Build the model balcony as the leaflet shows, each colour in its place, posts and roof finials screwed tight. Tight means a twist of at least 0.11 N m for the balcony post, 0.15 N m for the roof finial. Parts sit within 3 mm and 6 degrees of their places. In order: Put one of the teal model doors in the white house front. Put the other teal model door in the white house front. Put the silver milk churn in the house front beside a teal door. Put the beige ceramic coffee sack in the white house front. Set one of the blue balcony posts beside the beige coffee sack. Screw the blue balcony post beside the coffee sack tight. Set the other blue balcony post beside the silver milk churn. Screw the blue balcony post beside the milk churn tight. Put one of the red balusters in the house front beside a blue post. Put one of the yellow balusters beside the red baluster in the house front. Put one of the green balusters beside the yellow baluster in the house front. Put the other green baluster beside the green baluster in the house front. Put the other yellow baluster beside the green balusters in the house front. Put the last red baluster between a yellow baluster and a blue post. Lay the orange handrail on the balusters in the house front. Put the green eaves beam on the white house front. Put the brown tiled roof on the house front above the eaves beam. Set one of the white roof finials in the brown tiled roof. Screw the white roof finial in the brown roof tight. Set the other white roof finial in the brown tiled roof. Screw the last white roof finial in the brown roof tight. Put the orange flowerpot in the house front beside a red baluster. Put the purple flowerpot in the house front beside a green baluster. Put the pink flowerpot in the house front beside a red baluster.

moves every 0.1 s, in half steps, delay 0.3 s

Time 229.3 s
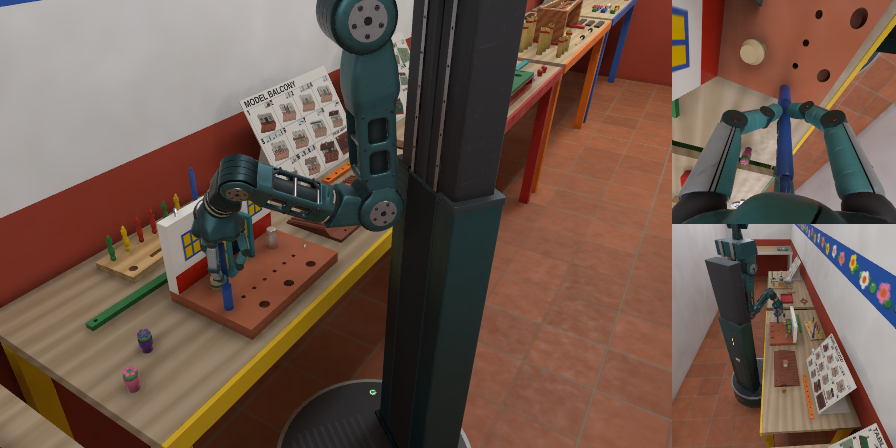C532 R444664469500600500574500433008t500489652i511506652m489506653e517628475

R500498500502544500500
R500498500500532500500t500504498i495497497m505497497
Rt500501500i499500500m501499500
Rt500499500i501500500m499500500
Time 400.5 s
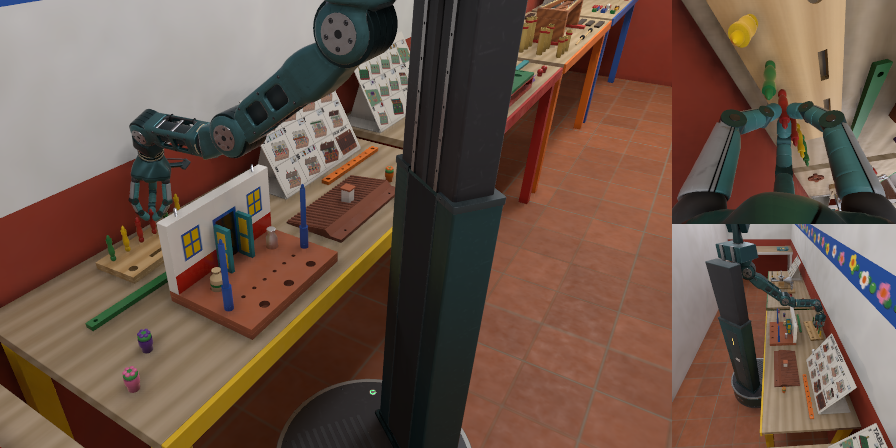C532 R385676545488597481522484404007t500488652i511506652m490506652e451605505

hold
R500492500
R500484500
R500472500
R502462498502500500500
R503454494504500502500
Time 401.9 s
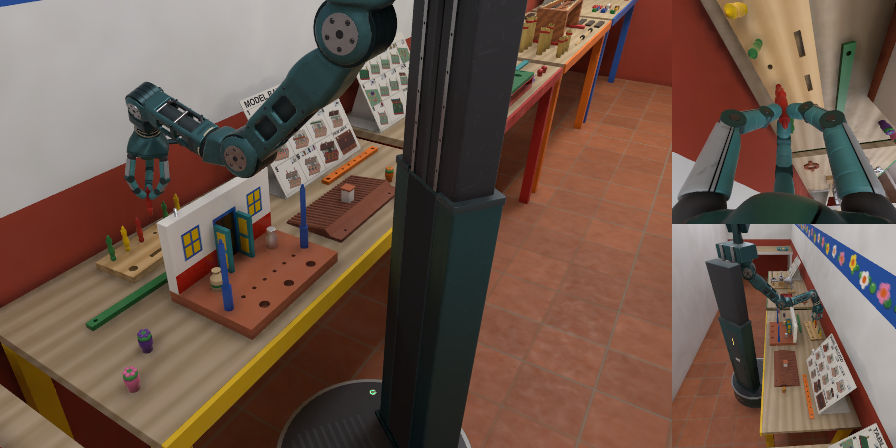C532 R388657539486598485521489403007t500488652i511506652m490506652e457614498

R515470432498494504500
R516474434497494506500
R518474434497492506500
R518476434497490506500
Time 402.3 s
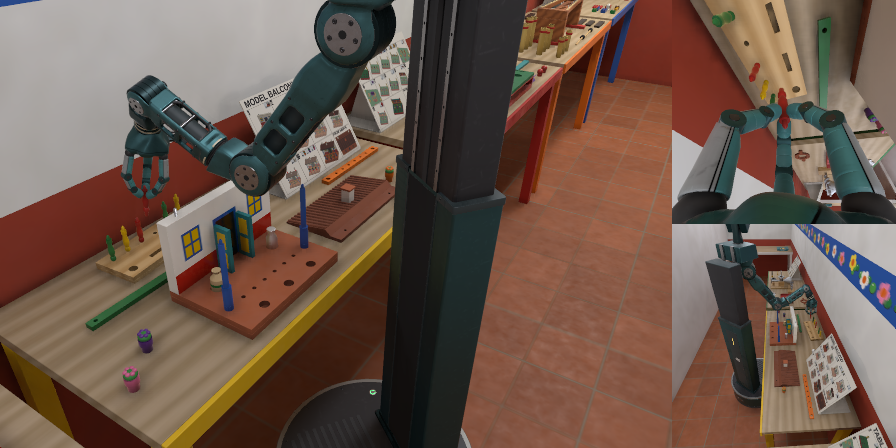C532 R392648523481597486522490403007t500488652i511506652m490506652e461619491

R518478434497490506500
R520480434497488508500
R523480431497488508500
R527482431497488506500
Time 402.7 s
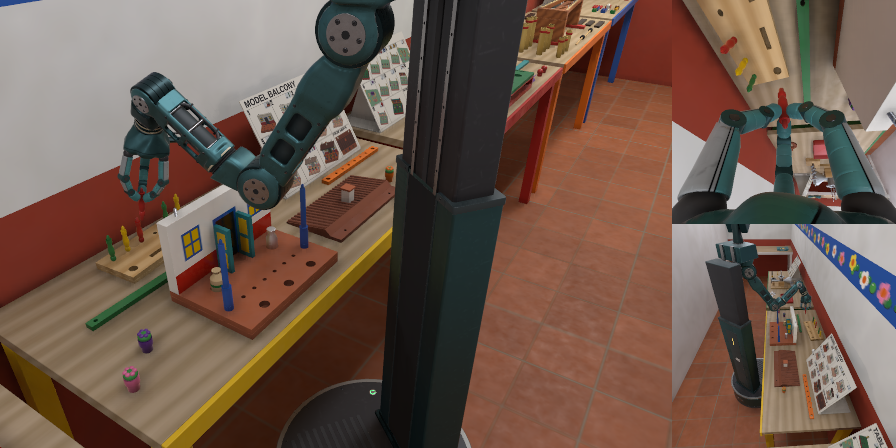C532 R395643510477596484528490404007t500488652i511506652m490506652e466623485

R531484433497488506500
R536484434495486507500
R542486438495488507500
R551492445496490504500
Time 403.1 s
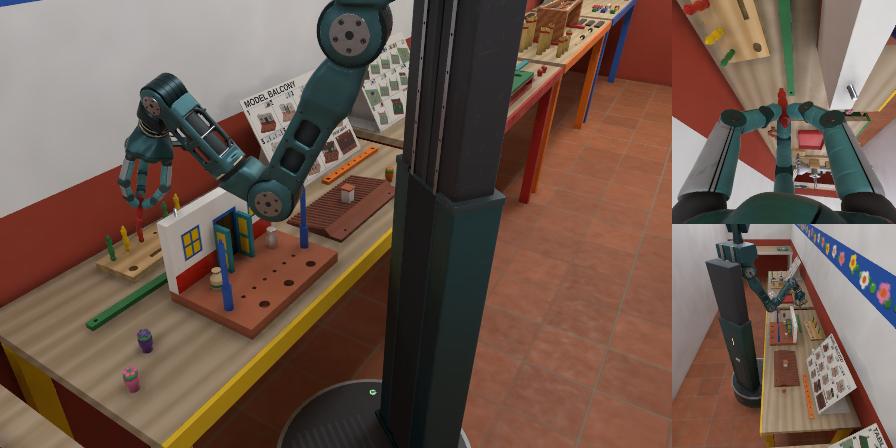C532 R400638495473594480536491407007t500488652i511506652m490506652e471626479

R558500454496492502500
R563510468498498498500
R567518483498504496500
R566526499499512494500
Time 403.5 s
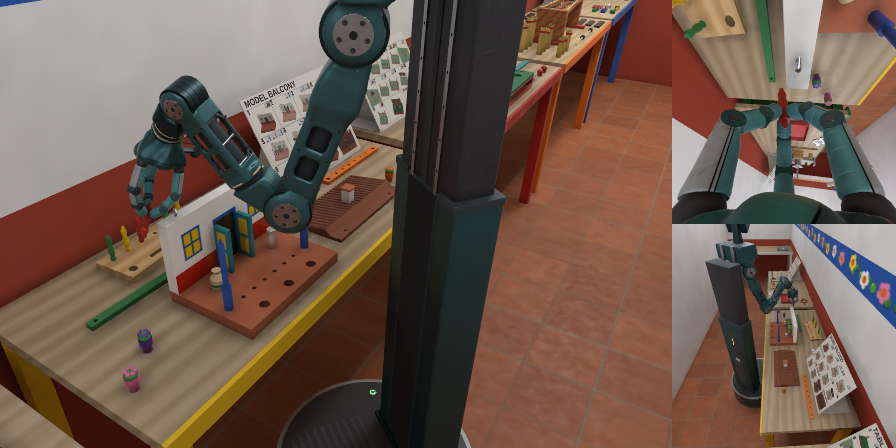C532 R410635479470592475545491411007t500488652i511506652m490506652e479630474

R563534512501518490500
R560538518501520488500
R558540520501522488500
R554544519501524486500
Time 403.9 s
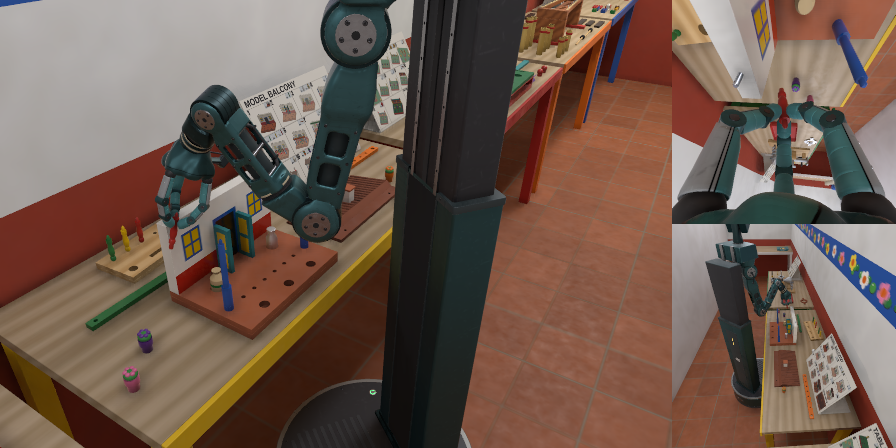C532 R424638475471592475542489410007t500488652i511506652m490506652e492633472

R552550517501526486500
R550554513503526486500
R547556507503526486500
R538556498501524486500
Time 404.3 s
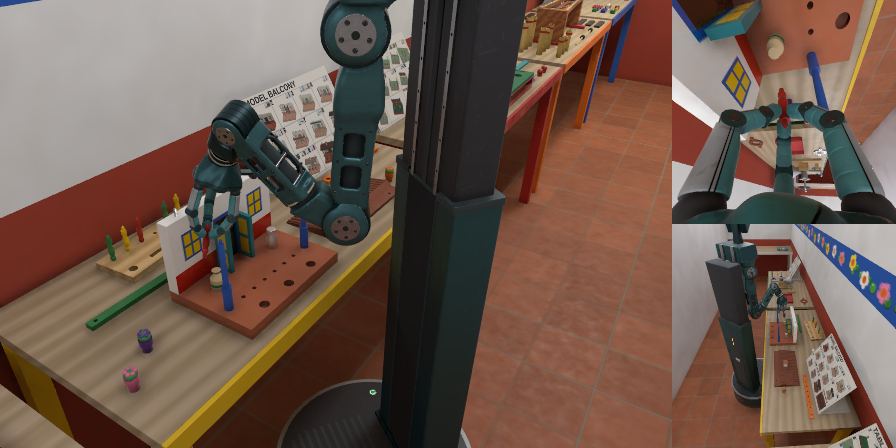C532 R436646479474594479528487405007t500488652i511506652m490506652e505634472

R529552491499522488500
R517544488499516492500
R511538487499510494500
R505528491500506496500
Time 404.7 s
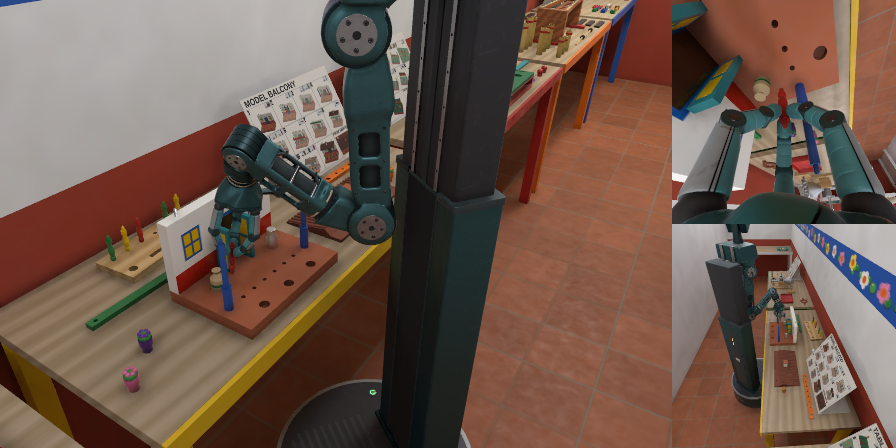C532 R447660481482597485505485401007t500488652i511506652m490506652e516634472

R502520496t500510495i487491492
R502510498i487491492
Ri487491492
Ri487491492
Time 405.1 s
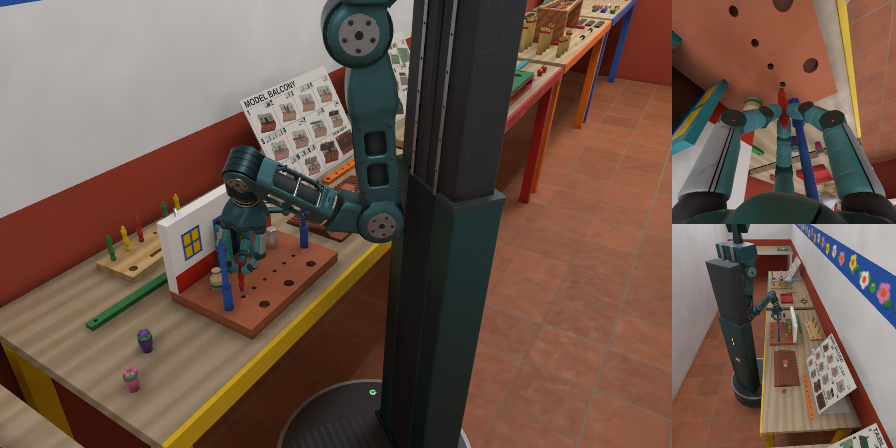C532 R450667479485598486496485401007t500488652i511506652m490506652e519633473

Ri487491492m512493493
Ri487491492
R498500500502500498500i487491492
R498502500i487491492
R500504500502500496500i487491492
R500504500i487491492
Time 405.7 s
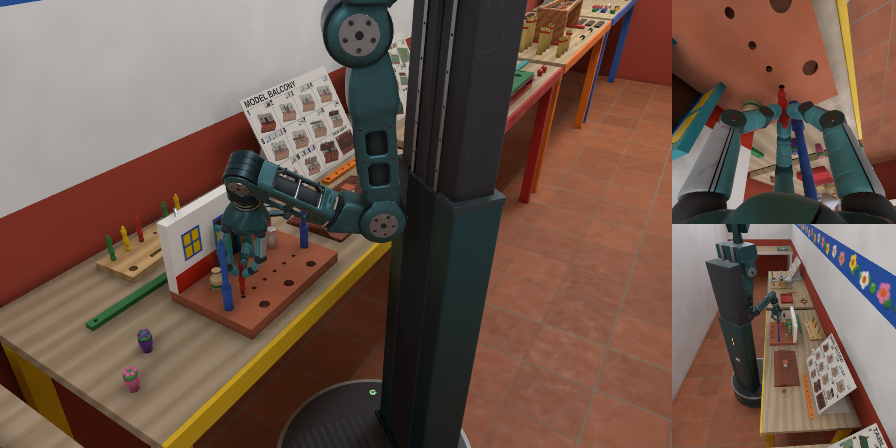C532 R450669478485598486495485401007t500488652i511506652m490506652e520633473

R500504500502500496500i487491492
R500504500i487491492
R500502500500500498500i487491492
Ri487491492
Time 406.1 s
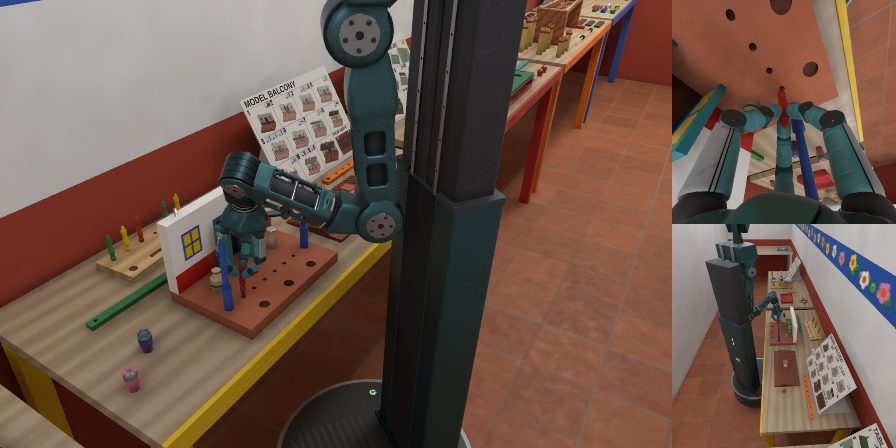C532 R450670478488598487495486401007t500488652i511506652m490506652e518633473

Ri487491492
Ri487491492
Ri488491492
R498500498i488491492
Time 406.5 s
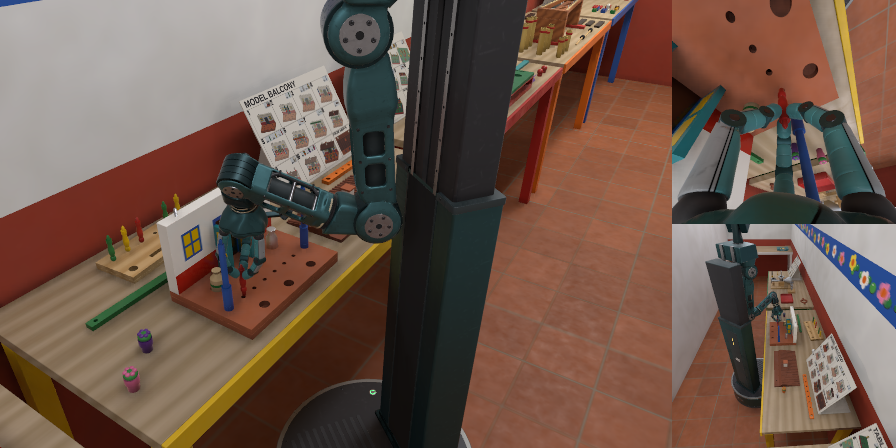C532 R450670478489599487494487401007t500488652i511506652m490506652e517633473

R498502498i488491492
R500504500i488491492
R500504500i488491492
R500504500i488491492
R500506500i488491492
R502508500i488491492
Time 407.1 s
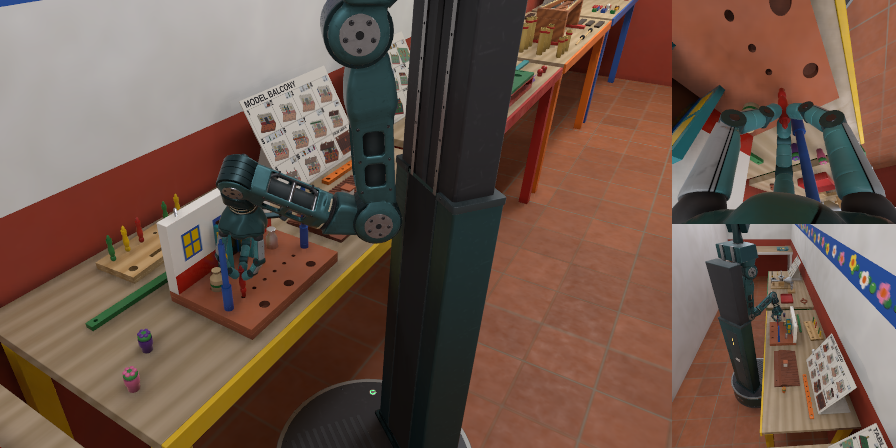C532 R450671478490599487494487401007t500488652i511506652m490506652e517633473

R500500500i488491493
R500498500i488491493
Ri488491493
Ri488490492
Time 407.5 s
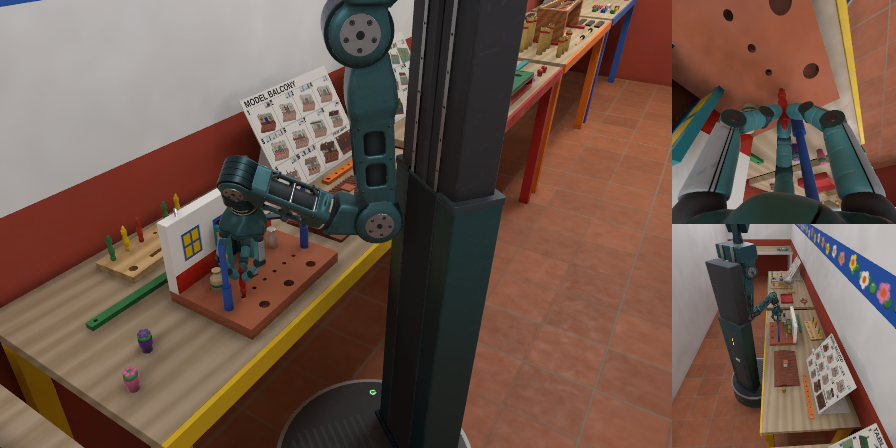C532 R450671478489599487494487401007t500488652i510506652m490506652e518633473

Ri488490492
Ri488490492
Ri488490492
R500498500i488490492
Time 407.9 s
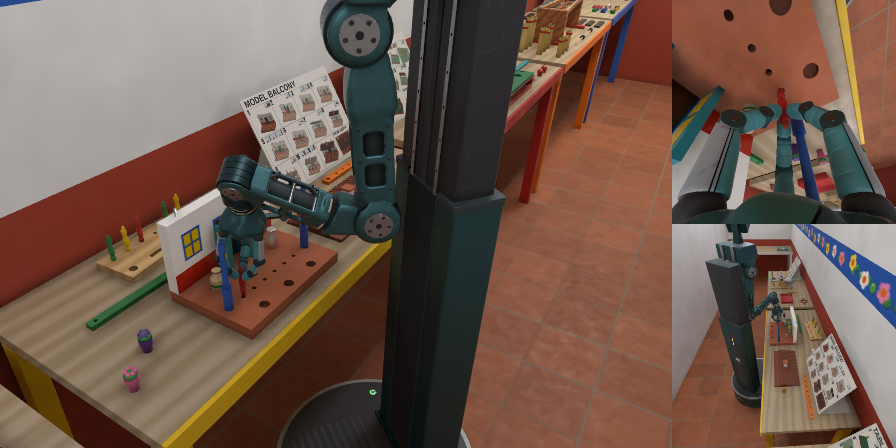C532 R450671478489599487494487401007t500488652i511506652m490506652e517633473

Ri488490492
R500498498i488490492
R502500496i488490492
Ri488490492
Ri488490492
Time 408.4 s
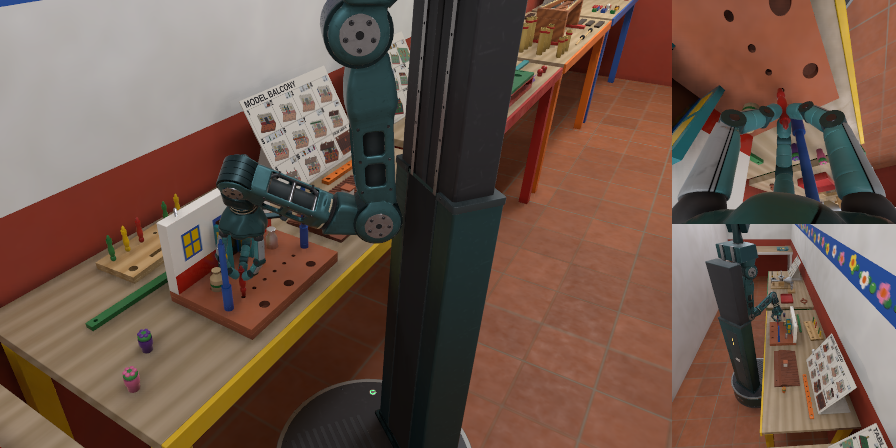C532 R450671478489599487494487401007t500488652i511506652m490506652e517633473

Ri488490492
Ri488490492
Ri488490492
Ri488490492
R500500498i488490492
R500502498i488490492
R500504500i488490492
Ri488490492
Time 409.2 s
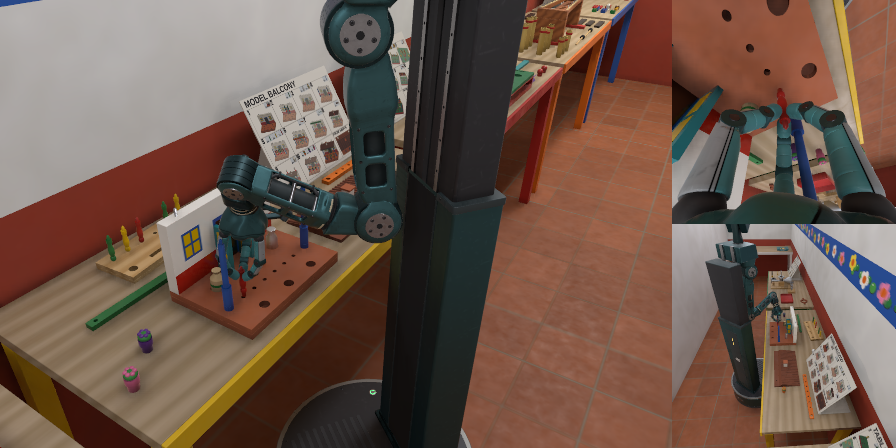C532 R450671478489599487494487401007t500488652i511506652m490506652e518633473

R500504502i488490492
R500504500i488490493
R500504500i488490492
R498504500i488490492
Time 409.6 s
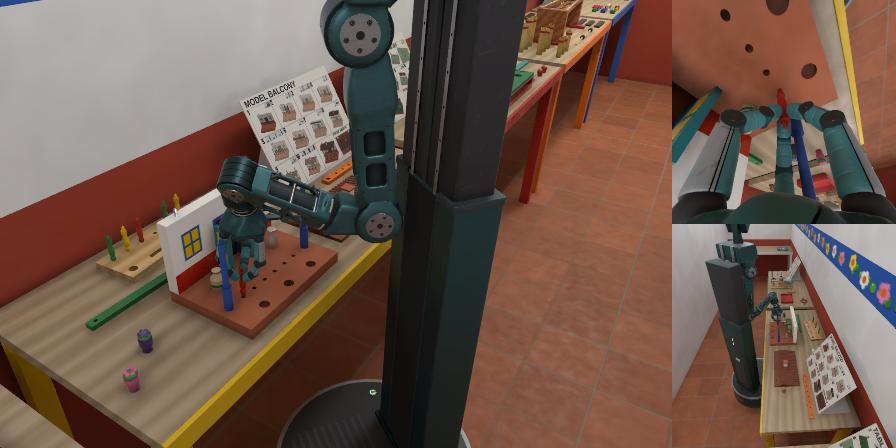C532 R450672478489599487494487401007t500488652i511506652m490506652e518633473

R498506500i488490492
R500506500i488490492
R500506500i488490492
R500504500i488490492
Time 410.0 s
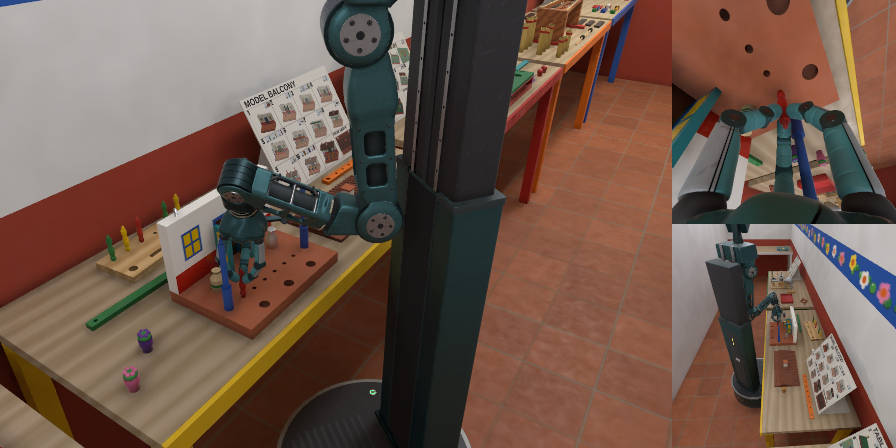C532 R450673478489599487495487401007t500488652i511506652m490506652e518633473

R500504500i488490492
R500504500i488490492
R500504500i488490492
R500506502i488490492
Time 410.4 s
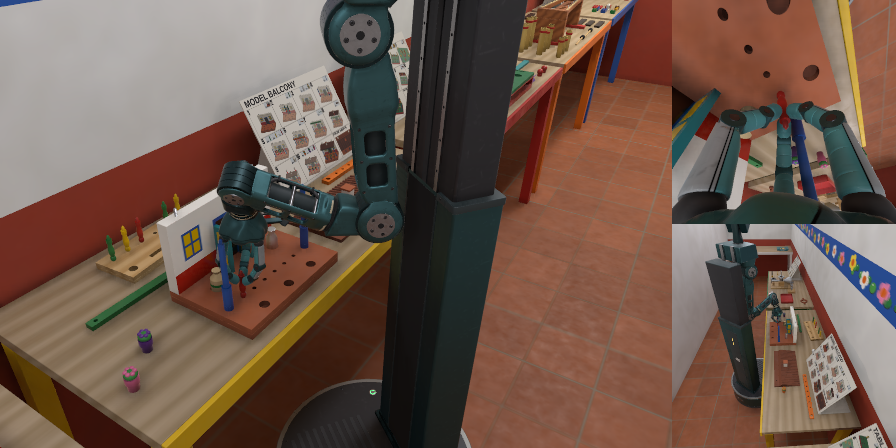C532 R450674478489599487494487401007t500488652i511506652m490506652e518633473

R500506502i488490492
R500500500t501510495i488490493
Rt501510495i489490493
Rt501510495i488490493
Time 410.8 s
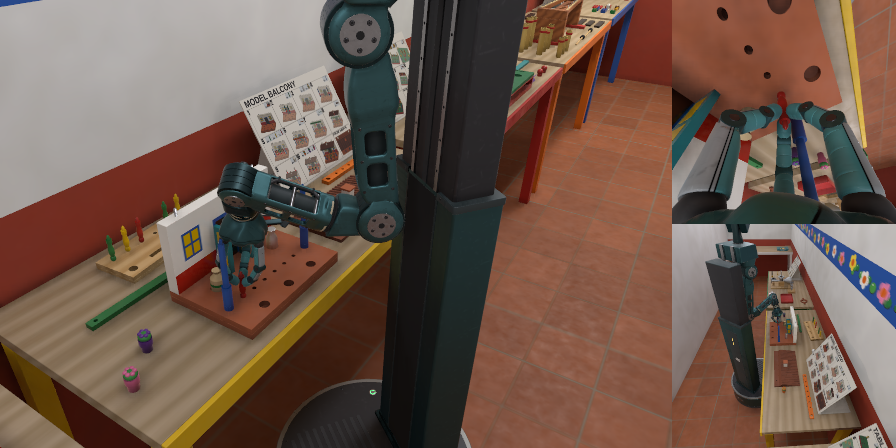C532 R450675478489599487495487401007t500488652i510506652m490506652e518633473

Ri488490492
Ri488490492
Ri488490492
Rt501509495i489491493m511494493
Rt500504498i495496497m505497497
Rt500499500i501500500m500500501
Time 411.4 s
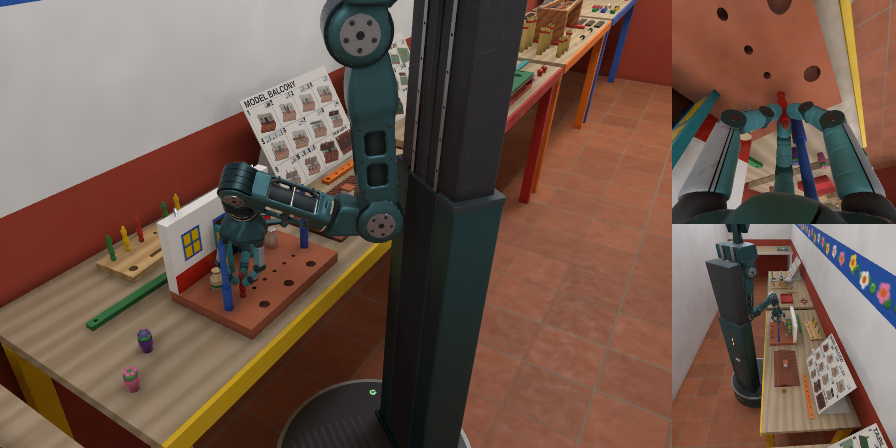C532 R450674478489599487494487401008t500488652i511506652m489506652e518633473

Rt500499500m499500500
Rt500498500i501501500m499501500
Rt500498500i502501500m498501499
Rt500496500i503502500m497502500
Rt500498500
Rt500498500
Rm499501500
Rt500499500
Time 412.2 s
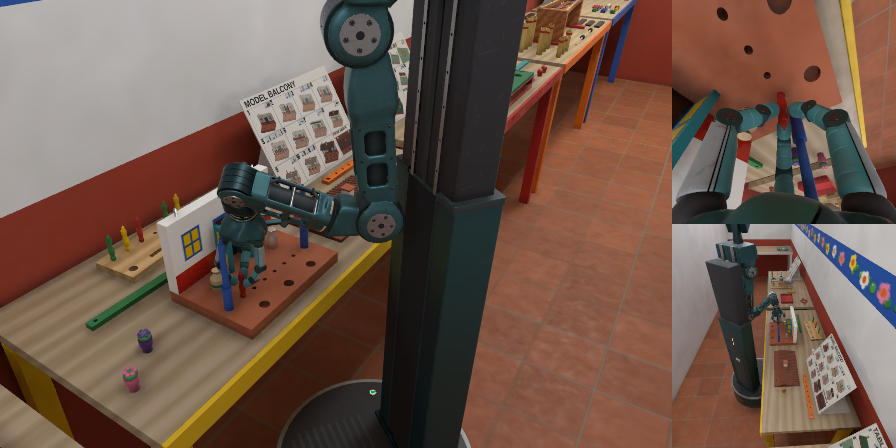C532 R450675478489599487494487401016t500483652i514508652m486508652e518633473

hold
hold
R502492500i501500500
R502482500
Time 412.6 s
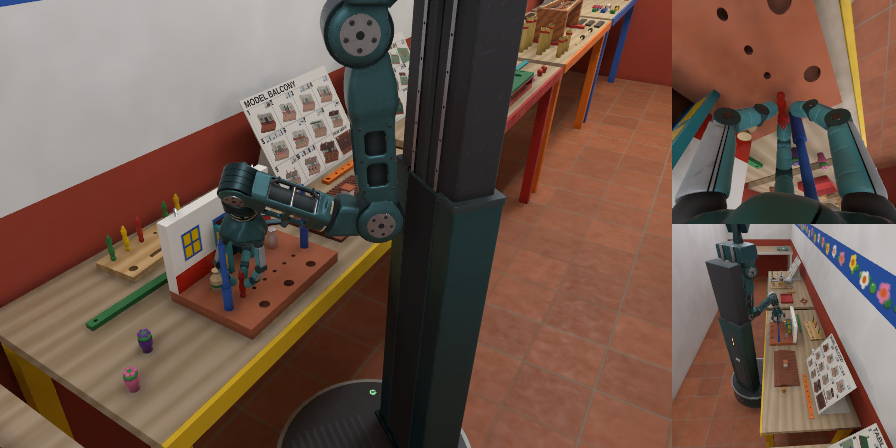C532 R450675478489599487494487401018t500482652i515509653m485509653e518633473

R500470500496500500500
R498462504492500503500
R493454515489500507500
R488448523489498511500
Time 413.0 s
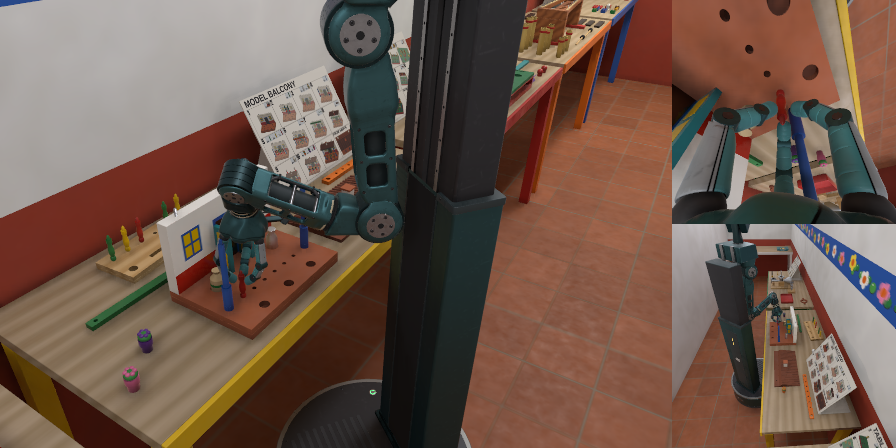C532 R450672478489599487495486401019t500482652i516509653m485509653e518633473

R481444534501494514500
R476444541515492513500
R472444541525494510500
R470444537529496509500t500498500i502501500m498501500
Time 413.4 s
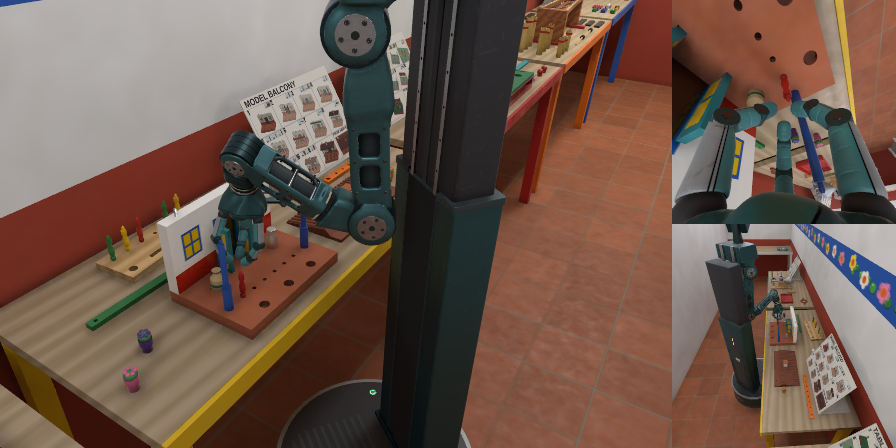C532 R448661481483597480497479402019t500482652i516509653m485509653e516634471

R469442535529500509500
R470440537525502508500
R473444547517502506500
R474452559509502507500
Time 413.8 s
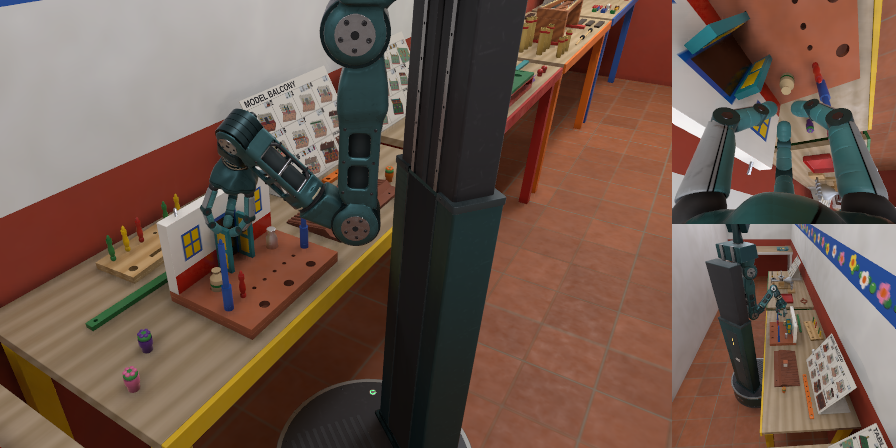C532 R443650490477597495502495400020t500482652i516509653m484509653e508634472

R472466567505500506500
R469478569502498504500
R467488570500498502500
R467496568
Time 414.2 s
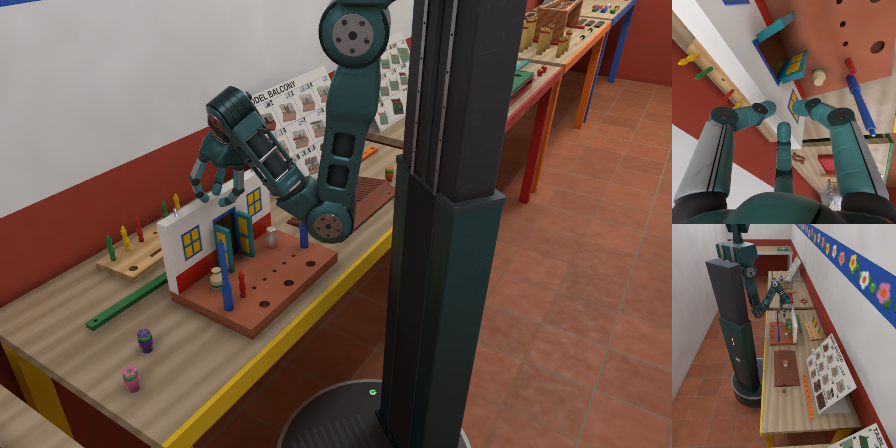C532 R436637502471595508500508400023t500480652i518510653m483510653e497634473

R463502568498498500500
R461504568
R458510566500498498500
R456516565500496496500
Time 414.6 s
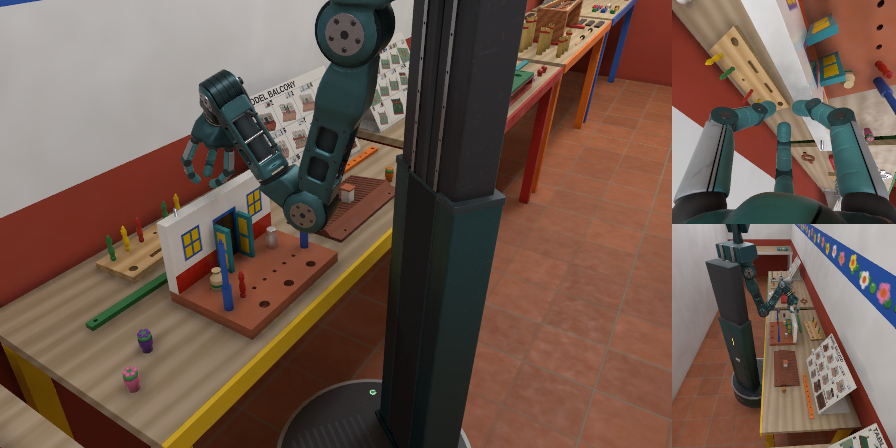C532 R428635517470595507502508400023t500480652i518510653m483510653e487632479

R454518563498498496500
R454522563498498498500
R456526561498498498500
R458528558498498496500
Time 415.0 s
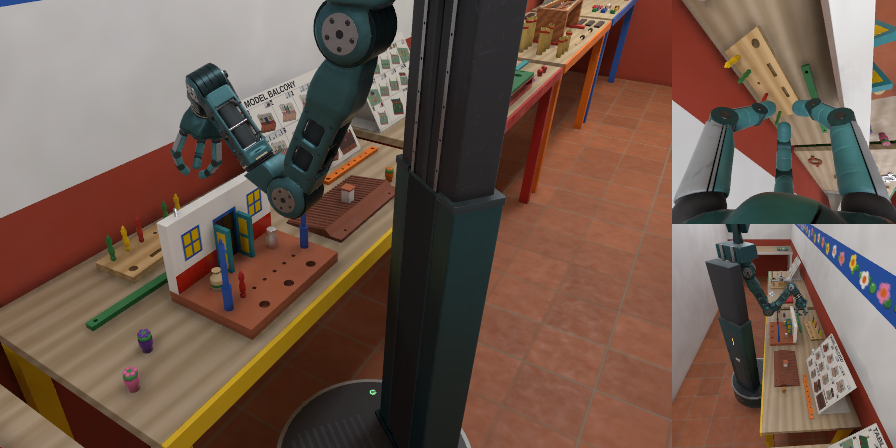C532 R419638532473596504504506400023t500480652i518510653m483510653e479628487

R457532556498500496500
R457536556496500496500
R461540552496500496500
R465542550496498496500
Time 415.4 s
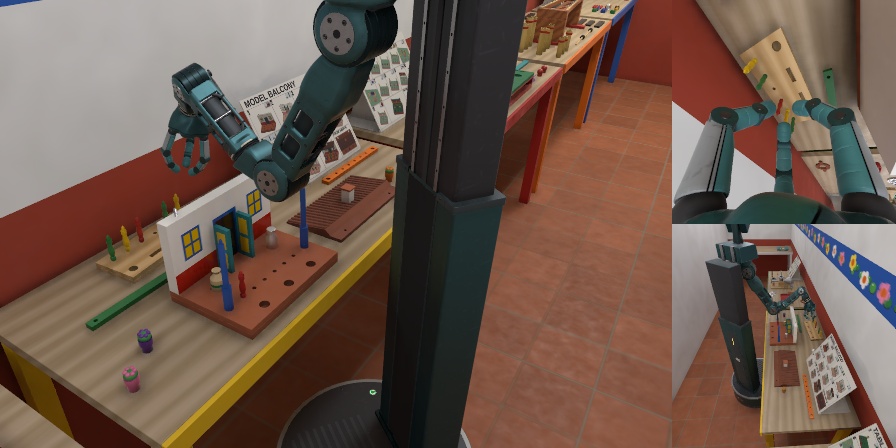C532 R410643544475597502506503400023t500480652i518510653m483510653e472624495

R468546543495498494500
R472548539495500494500
R475550531496500496500
R478552522496500496500
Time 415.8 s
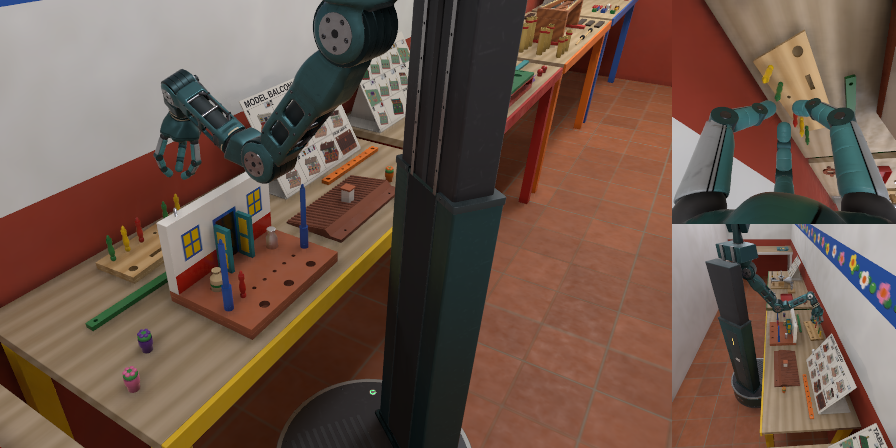C532 R401652557479598497507498400023t500480652i518510653m483510653e465617502

R485550516497500494500
R491546511498498496500
R494544505498498498500
R498542498
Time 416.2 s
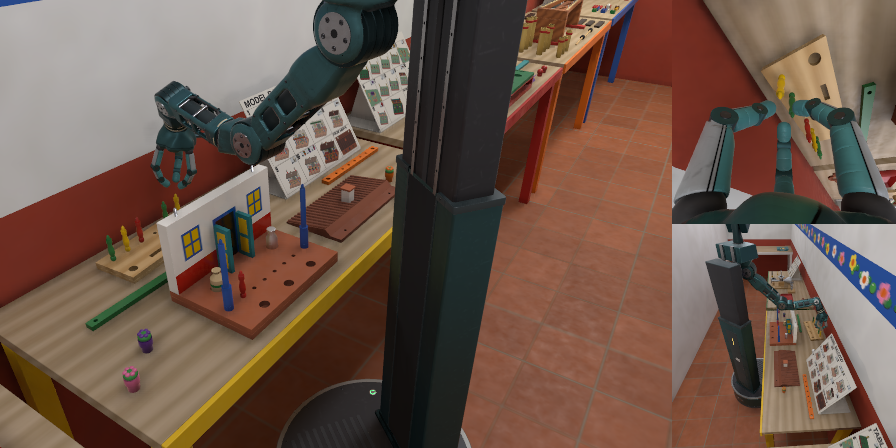C532 R396663563483598492507493400023t500480652i518510653m483510653e460610509

R500532498
R500522498
hold
hold
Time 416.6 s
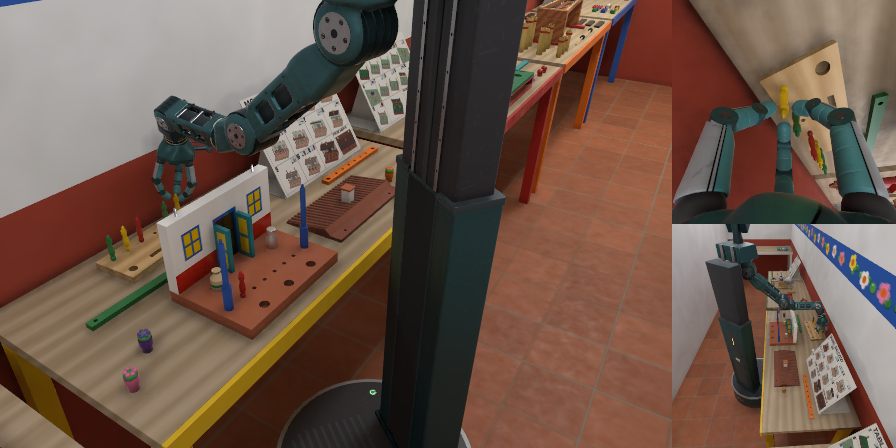C532 R396673564485598491508492401023t500480652i518510653m483510653e457607511

R500500500
hold
Rt500502500i497498500m503498500
Rt500504500i495497500m505497500
Rt500504500
Rt500504501i495497500m505497500
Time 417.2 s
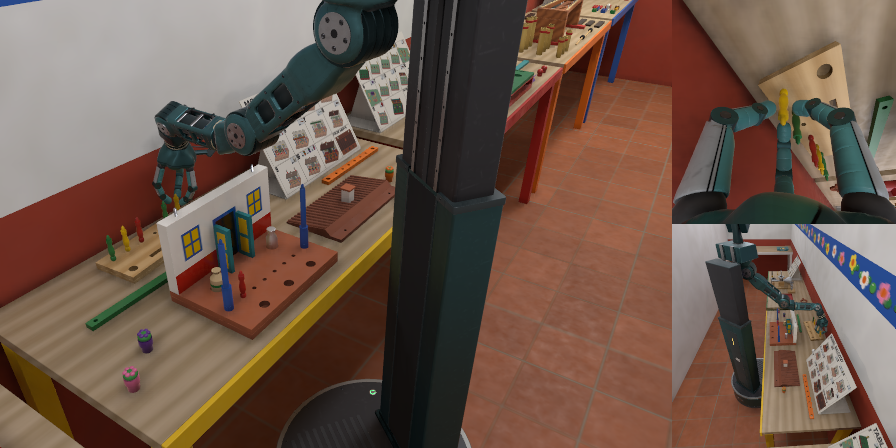C532 R396675564485598491508492401023t500480652i518510653m483510653e457606511

Rt500504501i495497500m505497500
Rt500505500i495497500m505497500
Rt500503498i497498498m503498498
Rt500506497i492495495m508495495
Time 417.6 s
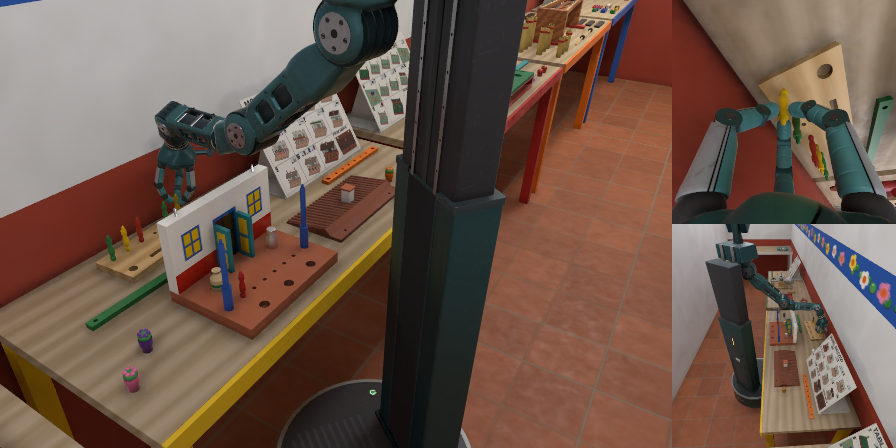C532 R396675564485598491508492401013t500484652i513507653m488507653e457606511

Rt500510494i487493491m513492491
Rt500511494i486492491m514492491
hold
hold
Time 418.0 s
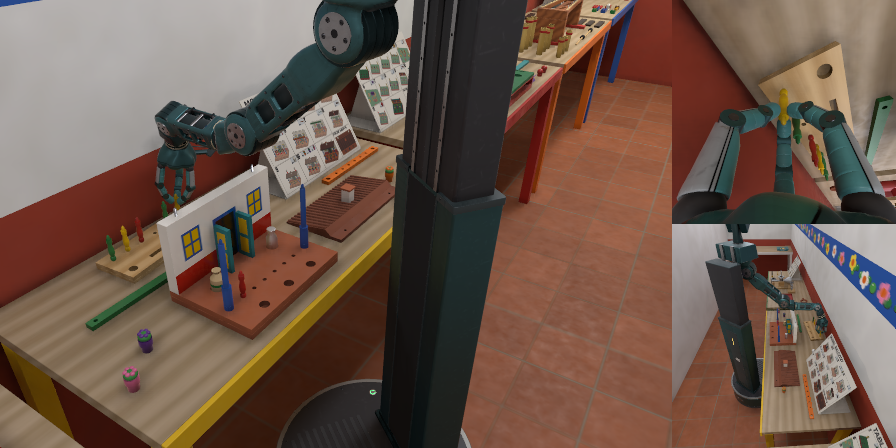C532 R396675564485598491508492401009t500486653i511506653m489506653e457606511

R500492500
R500484502
R500474500500502498500
R500464498499504494500
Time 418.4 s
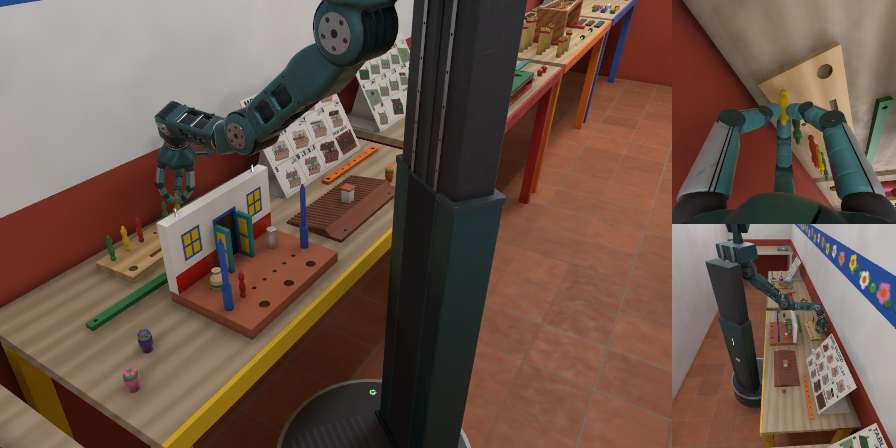C532 R396675564485598491508492401007t500487652i510506652m490506652e457606511

R499456492503506486500
R499448486504510478500
R493442473506512477500
R488440459508512479500
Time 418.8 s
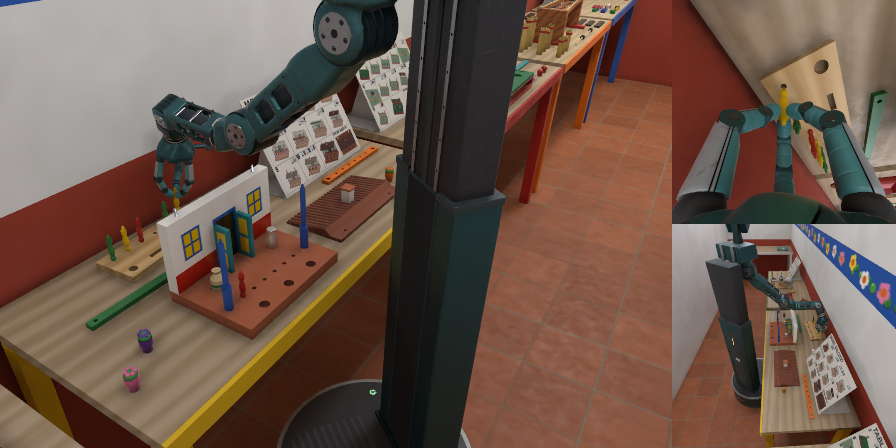C532 R396669564487599491506492401007t500487652i510506652m490506652e456606511

R485446447508508483500
R480454442509504487500
R482464436509502491500
R483470431508498495500
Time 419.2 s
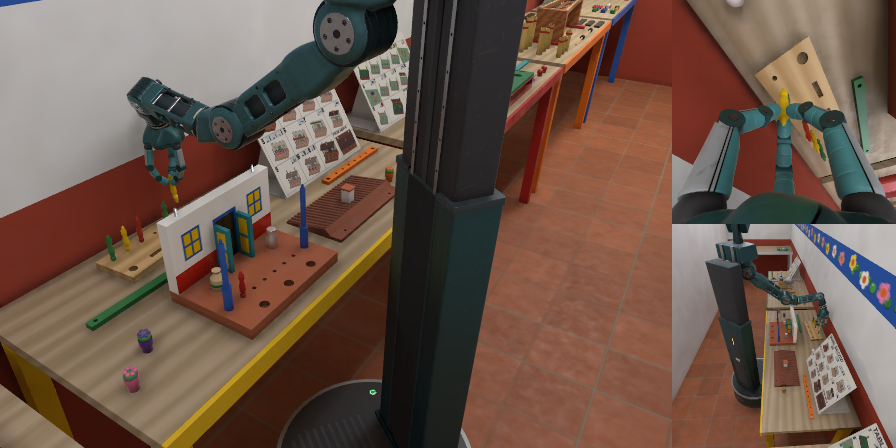C532 R395658559502600496497496400007t500487652i510506652m490506652e449602508

R485476429506496499500
R485478427504494502500
R491484429502492502500
R495486428502490502500
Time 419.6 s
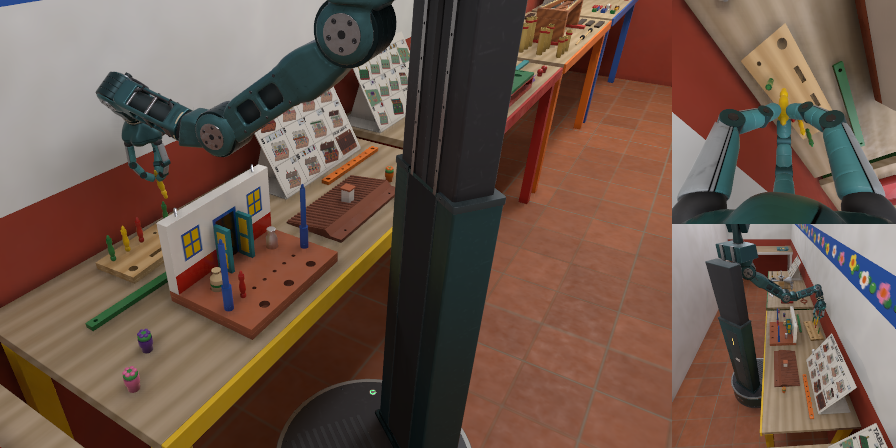C532 R391649545508600503496504400007t500487652i510506652m490506652e445602499

R499490428502490504500
R501492428502488504500
R505492427502486504500
R509492427503486506500
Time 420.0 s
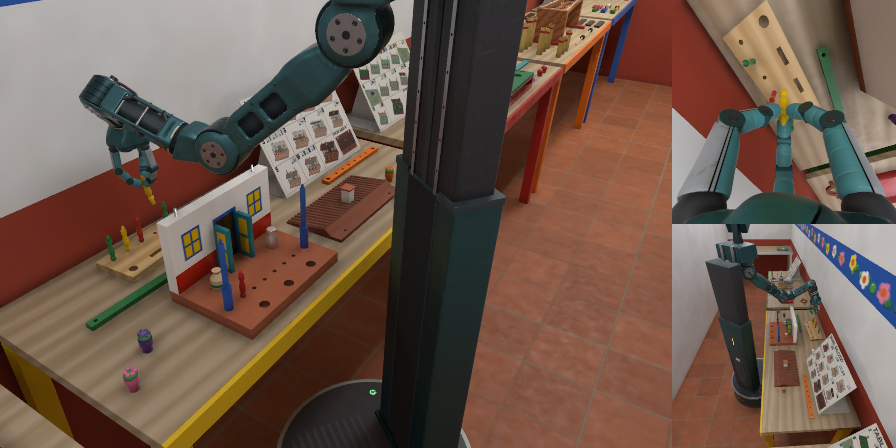C532 R389645531506600506500506400007t500487652i510506652m490506652e446607490

R513494426501486506500
R517494428500486504500
R521494428502486504500
R525494425502486504500
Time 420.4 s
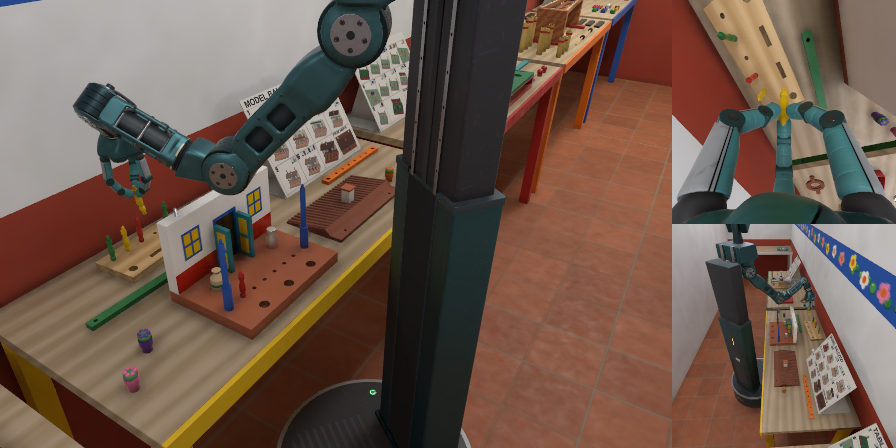C532 R389643513501600510511510401007t500487652i510506652m490506652e451613481

R527496427502484504500
R529496431502484504500
R534496434502484504500
R536496436502484504500
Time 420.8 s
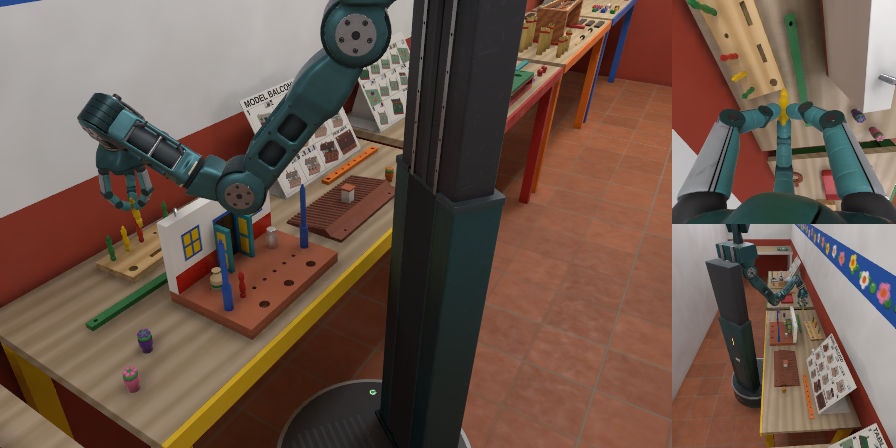C532 R394642497496599511521512403007t500487652i510506652m490506652e457619473

R540498438502484504500
R544498441502484504500
R551500449502486504500
R558504456502486502500
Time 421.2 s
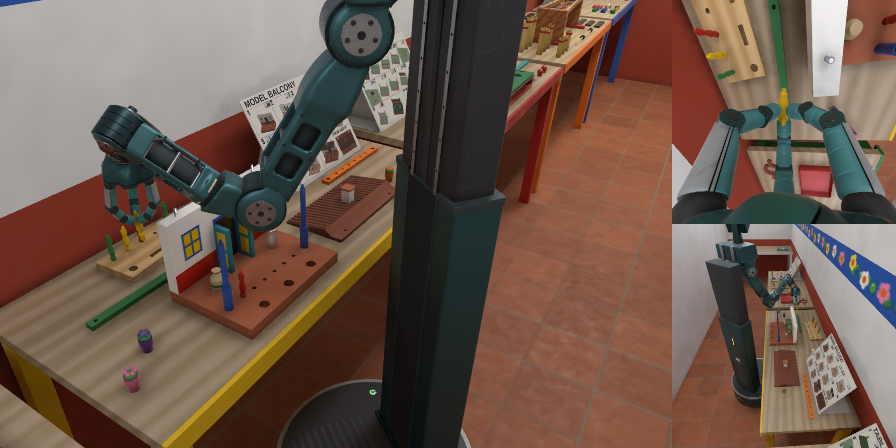C532 R400641484491599513531515406007t500487652i510506652m490506652e466624466

R564510478502488500500i488492493m512492493
R568516497498492498500i488492493m512492493
R564520520494498497500i488492492m512492492
R560522536491502495500i488491492m512492492
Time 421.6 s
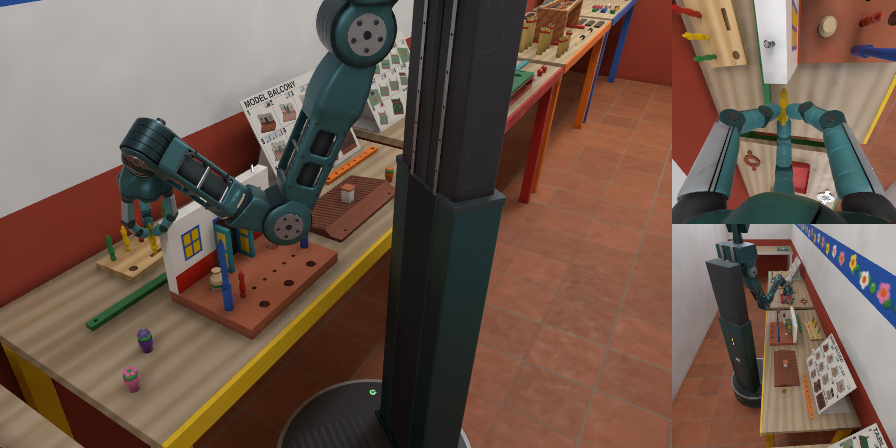C532 R412641471486598514542519411007t500487652i510506652m490506652e477628463

R557522545491506493500i488491492m512492492
R553522547489510493500i488491493m512492493
R555524545487514495500i488491493m512492493
R558524540486516497500i488491493m512492493
